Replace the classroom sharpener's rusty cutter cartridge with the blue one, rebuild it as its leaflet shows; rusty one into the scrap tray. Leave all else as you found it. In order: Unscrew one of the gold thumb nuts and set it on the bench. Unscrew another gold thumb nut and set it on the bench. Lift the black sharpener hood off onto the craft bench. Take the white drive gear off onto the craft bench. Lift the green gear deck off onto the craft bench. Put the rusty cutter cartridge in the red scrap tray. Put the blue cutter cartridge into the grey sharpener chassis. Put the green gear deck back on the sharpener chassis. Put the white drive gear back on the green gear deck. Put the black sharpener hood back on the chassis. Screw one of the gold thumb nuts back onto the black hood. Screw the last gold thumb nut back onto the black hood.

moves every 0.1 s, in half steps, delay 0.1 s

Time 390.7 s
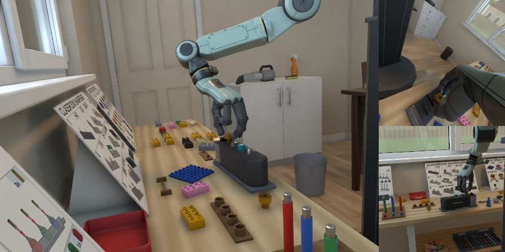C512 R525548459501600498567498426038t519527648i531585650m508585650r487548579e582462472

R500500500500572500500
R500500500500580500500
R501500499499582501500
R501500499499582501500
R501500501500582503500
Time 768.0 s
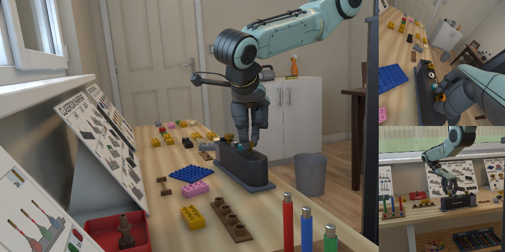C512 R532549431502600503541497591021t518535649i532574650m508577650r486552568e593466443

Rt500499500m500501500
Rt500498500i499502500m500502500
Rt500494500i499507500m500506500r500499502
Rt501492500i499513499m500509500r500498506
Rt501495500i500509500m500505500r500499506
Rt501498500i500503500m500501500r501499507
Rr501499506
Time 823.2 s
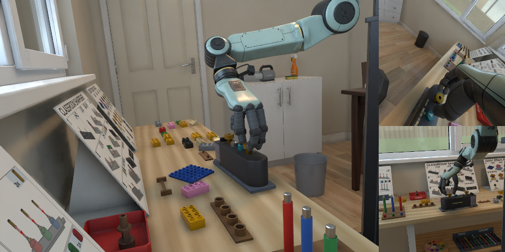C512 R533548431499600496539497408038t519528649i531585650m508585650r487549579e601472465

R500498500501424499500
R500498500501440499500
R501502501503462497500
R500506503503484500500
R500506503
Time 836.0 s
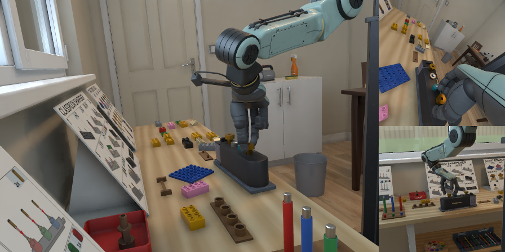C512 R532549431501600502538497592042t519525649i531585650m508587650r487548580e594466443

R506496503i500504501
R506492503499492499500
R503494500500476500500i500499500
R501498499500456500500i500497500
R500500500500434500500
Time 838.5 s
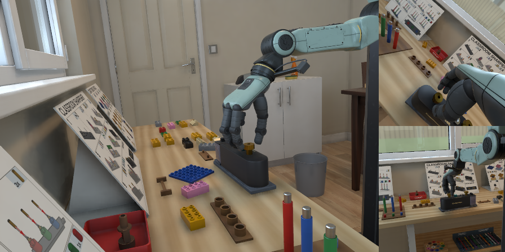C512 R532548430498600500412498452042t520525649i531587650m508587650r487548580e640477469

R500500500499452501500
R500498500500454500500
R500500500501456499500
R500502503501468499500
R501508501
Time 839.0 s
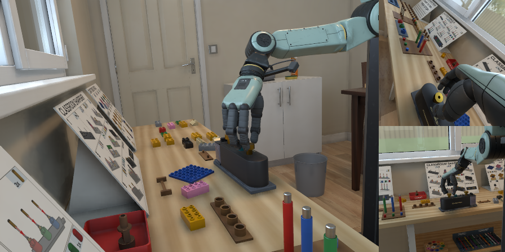C512 R533548430497600499442497419042t520525649i531587650m508587650r487548580e632477467

R504510501499498499500
R503508500
R501504501
hold
hold
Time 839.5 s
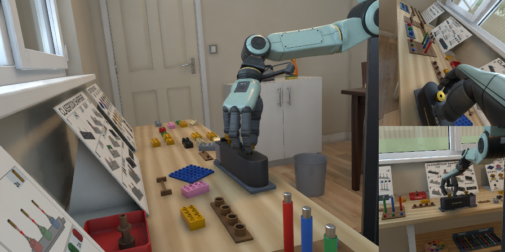C512 R533549430498600498447497416042t520525649i531587650m508587650r487548580e630477467

Ri500498500
R500500497t500504500i500495500m500496500
R500500494t500505500i500494500m500495500
Rt500505500i500494500m500495500
Rt500504500i500494500m500495500
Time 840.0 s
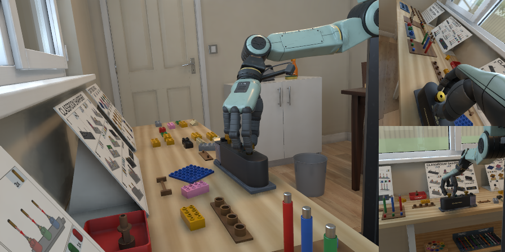C512 R533550430498600498446497416035t520529649i531582650m508583650r487548580e630477467

R500500500t500504500i500494500m500495500
Rt500504500i500493500m500495500
Rt500505500i500496500m500495500
Rt500505500i500499499m500495500
Rt499500500i500497499m500499500
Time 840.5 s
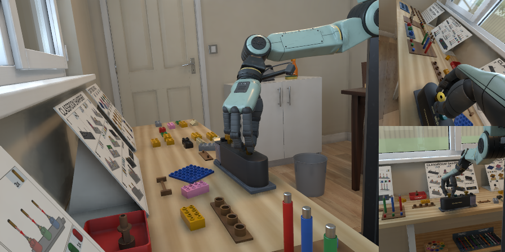C512 R533549430498600498446497416021t520535649i531575651m508576650r487548580e630477467

Rt501513496i499489497m500493497r500500498
Rt502524491i498484495m499488494r500500496
Rt503529489i497482494m499485493
Rt503532488i496481493m499485493r500500496
Rt504534486i495479492m499483492r500500497
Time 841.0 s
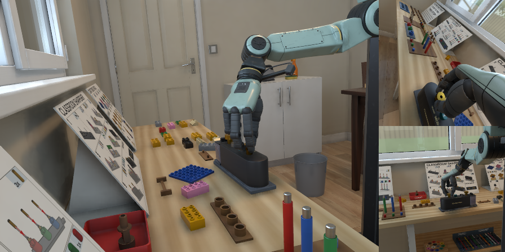C512 R533550430498600498446497416016t520538648i532573650m508574649r487548576e630477467

Rr500500497
Rr500501497
R500500500500504500500i497479492r500501497
R500500500500510500500
R500500500501514501500r500501497
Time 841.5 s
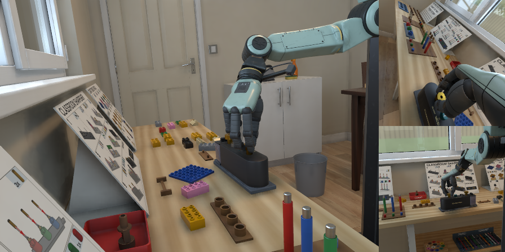C512 R533550430498600498444497417016t519538648i531573650m507574649r487549571e631477467

R500500500501518501500
R500500500500522500500
R500500500500522500500r500502499
R499500501500516500500
R499500501500512500500
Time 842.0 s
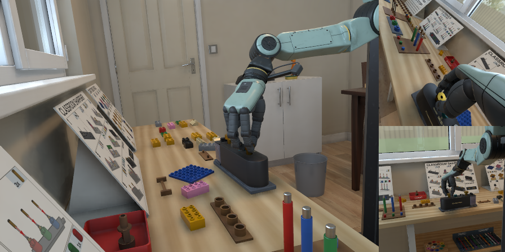C512 R533550429498600498431497428015t516538648i532571650m507574650r487551568e635477468

Rt510534486
hold
hold
R499500501500506500500
R499500501500510500500
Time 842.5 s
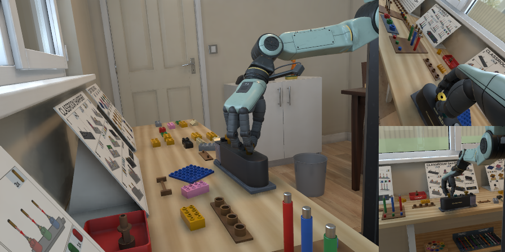C512 R533550429498600498428497431015t516538648i532571650m507574650r487552568e636477468

R499500501501516501500t512535486
R499500501501520501500
R499500501500520500500
R497500500500520500500
R496500501501518499500t515535485m500481491
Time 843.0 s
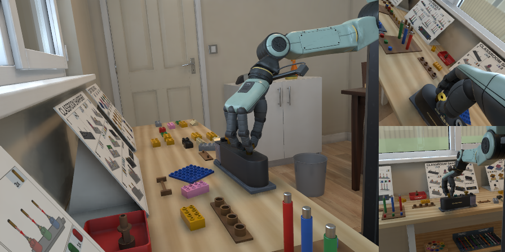C512 R533550429497600499418497442015t513538648i532570650m507575650r487552568e639477469

R497500503500514500500
Rt517535485
hold
Rt519535485
hold
Rt515527490i496486494m498485493
Rt505510498i498495498m499495498
Rt499500500i500501500m501500500
Rt500499500m501500500
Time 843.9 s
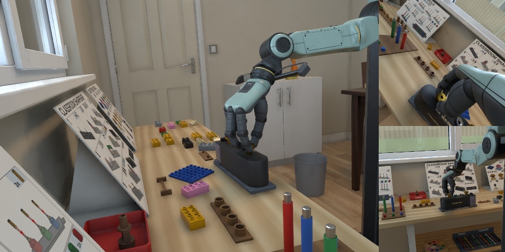C512 R533550429497600499415497448016t513538648i532570650m509576650r487552568e640477469

Ri500501500m500501500
R499500501t501500500i500501500
Rt501498500i499502500m500503500
Rt504494500i500508500m500506500r500498503
Rt506490500i499513499m499508500r500499506
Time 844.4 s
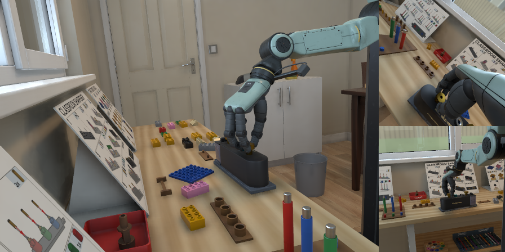C512 R533550429497600499414497449022t512535648i533574650m510578650r487552568e640477469

Ri498513500m499508500r500499506
Rt503496501i498507500m499504500r500499506
Ri499501500r500498505
Rm500499500r500498504
Rt501500500m500499500r500499503
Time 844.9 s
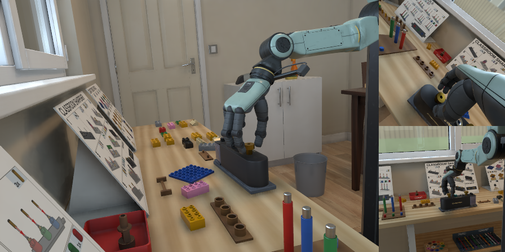C512 R533550429497600499414497449043t518525649i531587650m508588650r487549577e640477469

hold
hold
R500488500500502500500
R500476500
R500472500501502499500
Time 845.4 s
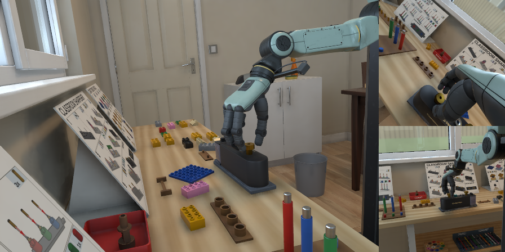C512 R533548429497600499414497450042t519525649i531587650m509587650r487548580e640477469

R500474500
R500484500500502500500
hold
R500500500
hold
R499498501t500498500i500502500m500502500
R498488507t500495500i500505500m500505500
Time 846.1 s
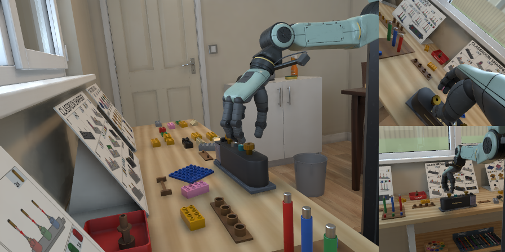C512 R533543429497600499413497451042t519525649i531587650m509587650r487548580e641477469

R500476514500502500500t500492500i500508500m500508500
R498462524500506500500t500490500i500510500m500510500
R497454534500506500500t500489500i500511500m500511500
R496458545500506500500t500489500i500511500m500511500
R495470555501506499500t500489500i500511500m500511500
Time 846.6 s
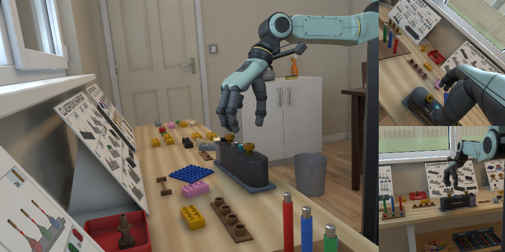C512 R532536435497600499412497453066t519514649i531599650m509599650r487548580e642477469

R495474561501506499500t500489500i500510500m500510500
R495474558t500489500i500510500m500510500
R498480547500504500500t501489500i500510500m500510500
R498486532t501490499i500510500m500511500
R498494518t500492498i500505500m499509499
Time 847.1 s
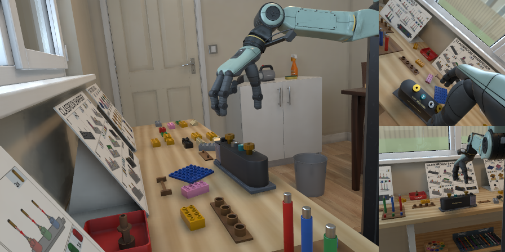C512 R532528450497600499409497458102t519495649i531617650m509616650r487548580e643477468

R500498506t500495499i500504499
hold
Rm500501500
hold
hold
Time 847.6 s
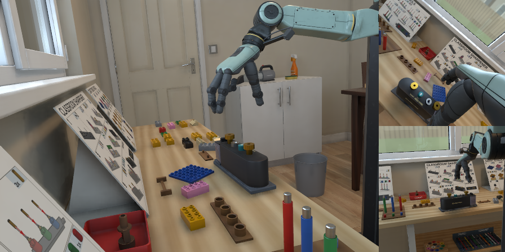C512 R532527452497600499409497458115t520487648i531625649m508626649r487548580e643477467

hold
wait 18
R497488500
R496474499
R494462500
R493454501
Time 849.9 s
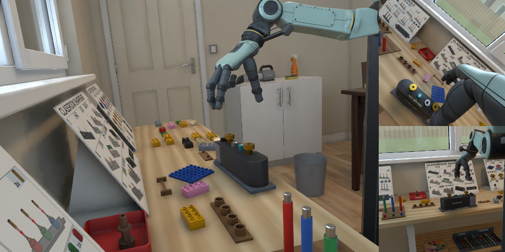C512 R531523452497600499409497458115t520487648i531625649m508626649r487548580e643477467

R490448501
R492448500
R494458500
R496470501
R497484500
